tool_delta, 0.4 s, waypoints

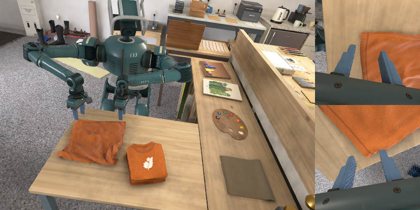R -331 736 806, -1 100 -3, -31 -4 -95, 43. L -110 736 835, -1 100 -3, -15 -3 -99, 42. Base. Camera 802, 7 61 79, 99 -12 0

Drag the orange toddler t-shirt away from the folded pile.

R497497544496501499500 L501497543496500498500 B500500500
